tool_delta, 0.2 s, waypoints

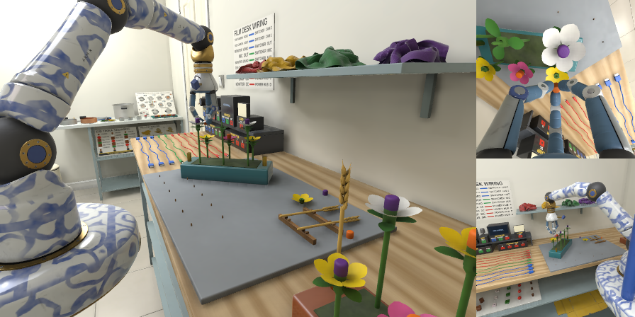R -110 127 916, 0 100 -1, -77 1 64, 9, tips 0 -12 146, 12 7 146, -11 6 146. Base. Camera 323, -1 28 96, 100 3 0

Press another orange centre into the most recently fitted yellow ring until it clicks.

R498502520500499499491t500507496i491495495m509495494 B500500500
